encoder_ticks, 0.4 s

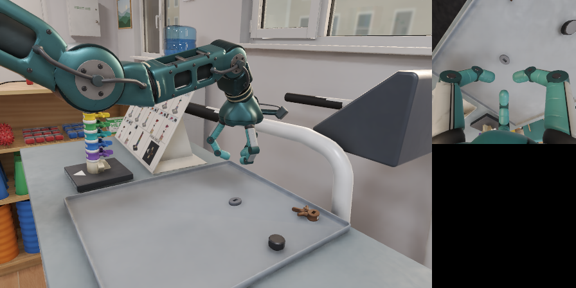R joints -4 51 52 11 -64 163, 697 63 978, 0 0 -100, -94 -33 0, 36, tips 0 -26 137, 22 13 136, -23 13 136. Torso joints 735. Base. Camera 272 -439 1231, 55 77 -31, 82 -57 4
2001,2631,2638,2170,1315,3908,36,0,-26,137,22,13,136,-23,13,136,735,0,0,2048

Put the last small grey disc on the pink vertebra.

2001,2633,2648,2169,1304,3911,36,0,-26,136,22,13,137,-23,14,136,690,0,0,2048
